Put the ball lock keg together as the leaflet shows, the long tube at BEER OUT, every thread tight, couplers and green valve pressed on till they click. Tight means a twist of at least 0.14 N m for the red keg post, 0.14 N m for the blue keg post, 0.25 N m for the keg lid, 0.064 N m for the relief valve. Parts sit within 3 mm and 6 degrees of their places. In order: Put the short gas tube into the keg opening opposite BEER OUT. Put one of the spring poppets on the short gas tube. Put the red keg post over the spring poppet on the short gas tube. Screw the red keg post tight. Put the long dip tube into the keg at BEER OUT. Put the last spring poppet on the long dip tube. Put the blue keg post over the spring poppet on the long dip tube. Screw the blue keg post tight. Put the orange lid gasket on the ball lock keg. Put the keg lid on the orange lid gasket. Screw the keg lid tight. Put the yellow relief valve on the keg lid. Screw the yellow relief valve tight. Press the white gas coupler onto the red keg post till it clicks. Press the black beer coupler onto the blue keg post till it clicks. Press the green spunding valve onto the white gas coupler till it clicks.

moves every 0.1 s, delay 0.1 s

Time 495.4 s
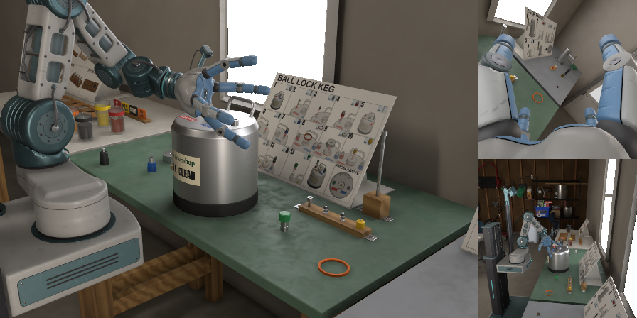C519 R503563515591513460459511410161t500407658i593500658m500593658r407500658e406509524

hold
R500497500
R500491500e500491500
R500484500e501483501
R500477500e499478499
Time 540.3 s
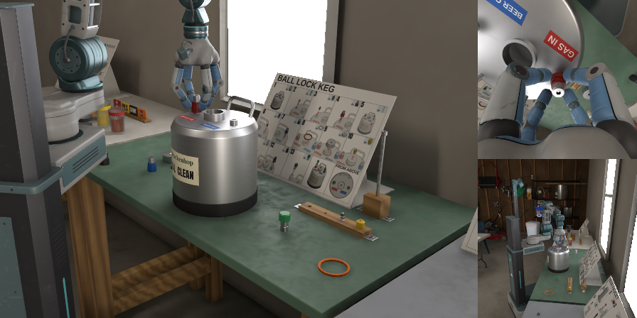C519 R472576572500600500440500580033t500474657i526500657m500526658r474500657e406486586

R500500500500465500500t500505500i495500500m500495500r504500500
R500500500500481500500t500505500i499500500m500495500r504500500
Rt500505500m500499500r504500501
Rt500500499r504500501
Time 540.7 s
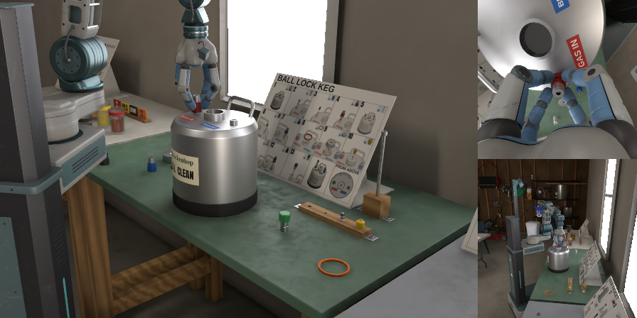C519 R472576572500600500412500548023t500480658i523500658m500521658r479500657e406486586

R500501500500500500500t500499499i500500499m500500499r505500500
Rr506500499
R500500500500502500500t500507498i491500496m500491496r507500496
R500500500500514500500t500512496i483500493m500483493r515500492
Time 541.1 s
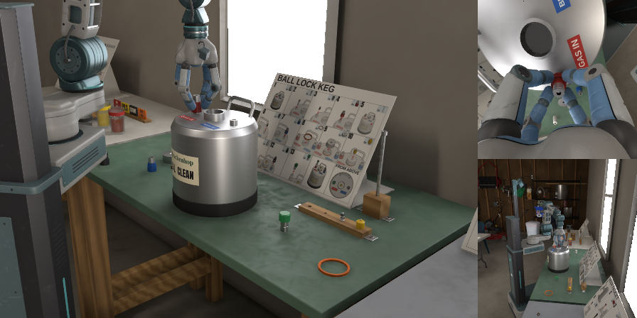C519 R472576572500600500412500548024t500479657i524500658m500522658r482500658e406486586

R500501499500528500500t500516493i476500488m500476488r522500487
R499501500500542500500t500512494i481500491m500482491r517500491
R499501500500553500500m500481490
R499501500500558501500t500512494i481500490m500481490r517500490
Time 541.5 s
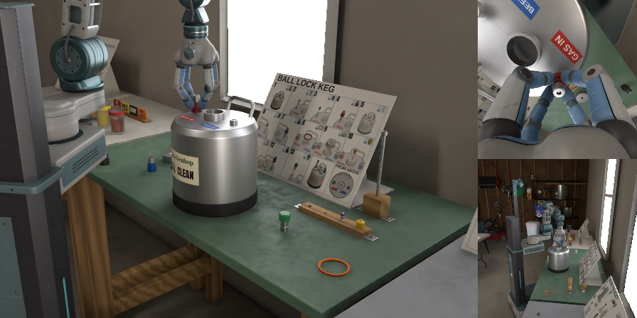C519 R472576572500600500444500583018t500482657i521500657m500519657r484500657e406486586

R499501501500559501500t500513493i479500489m500479489r519500489
R499501501500559500500t500514493i478500489m500478488r520500489
R499501502500559500500
R500501502500559500500
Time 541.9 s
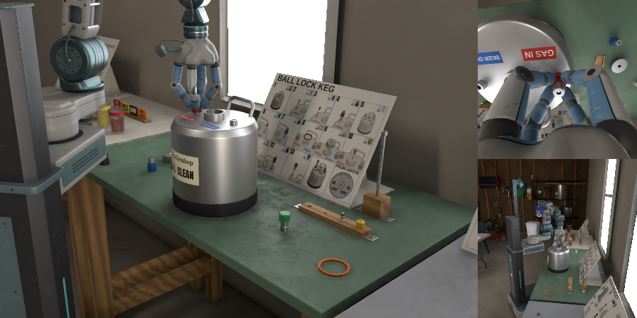C519 R472576571500600500527500596017t500482657i521500657m500519657r484500657e406486586

R500501502500559500500
R500501502500559500500
R501501503501559500500
R501501503501559500500
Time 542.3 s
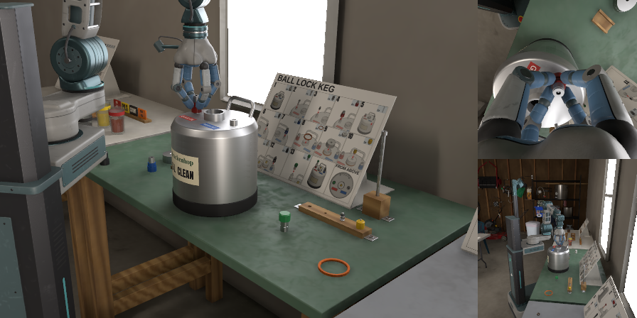C519 R472576571500600499591501541017t500482657i520500657m500519657r484500657e406486586

R502501503500559499500
R502501503500559499500
R502501502500559499500
R503501502501558500500
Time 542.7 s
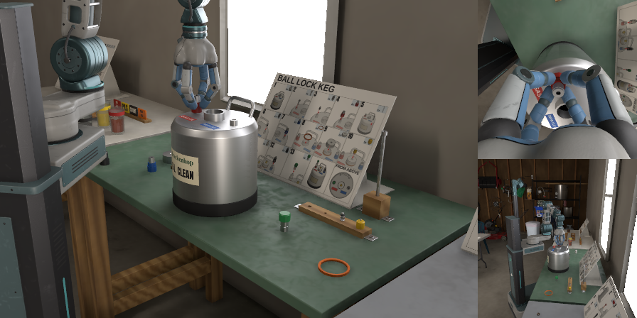C519 R471576571500600499590500456017t500482657i520500657m500519657r483500657e406486586

R503501502501559500500
R503501502500559499500
R503501501500559499500
R503501501500559499500
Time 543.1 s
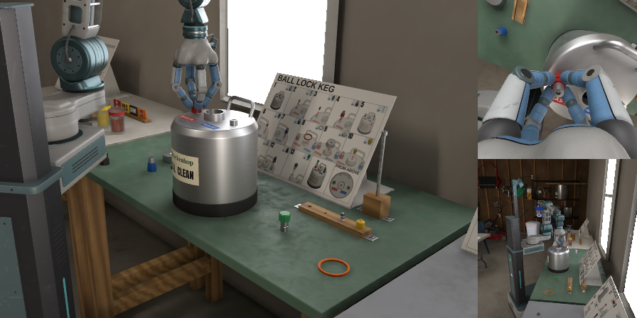C519 R471576572499600500525500403017t500483657i520500657m500519657r483500657e406486586

R503501501500559499500
R503501500500559499500t500515492i480500489m499478488r520500489
R503501500500559499500m499478488
R503501500500559500500m498478488
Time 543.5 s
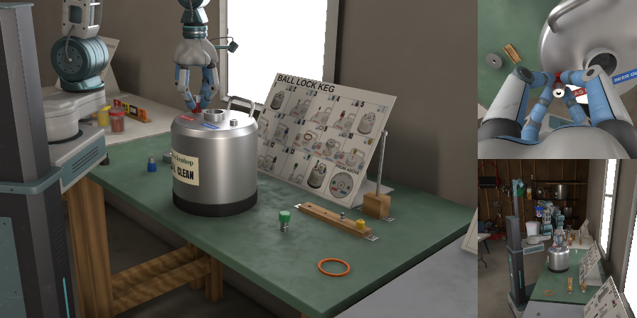C519 R471576572500600500442500418017t500483657i520500657m500519657r484500657e406486586

R502501499500557500500t500511494i484500492m499483491r515500492
R502501499500548500500t500504499i495500498m500494498r505500498
R501501499499535499500t500499500i501500500m500501500r499500500
Rt500497500i503500500m500503500r497500500
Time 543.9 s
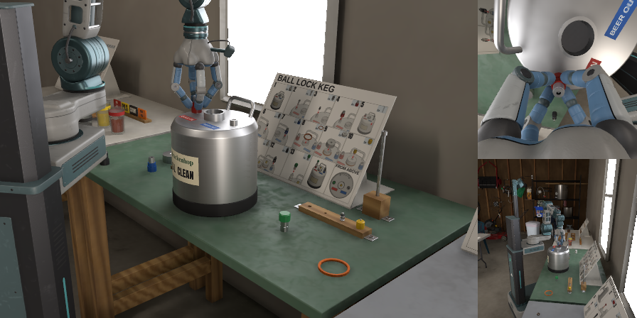C519 R472576572500600500402500480019t500482657i521500657m500520657r483500657e406486586

R501502499500498500500t500495500i505500500m500505500r495500500
R501501500500479500500t500493500i506500500m500506500r492500500
R501500500500465500500t500494500m500506500r491500500
R500500500500454500500i501500500m500503500r494500500
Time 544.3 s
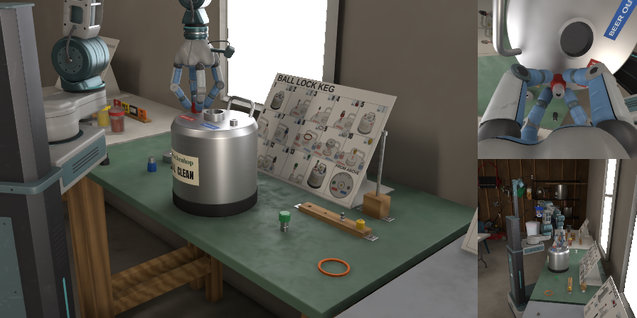C519 R472576572500600500405500468030t500476657i526500657m500525658r477500657e406486586

R500500500500446500500t500499500m500501500r498500500
R500500500500443500500m500499500r501500500
R500500500500443500500
R500500500500443500500
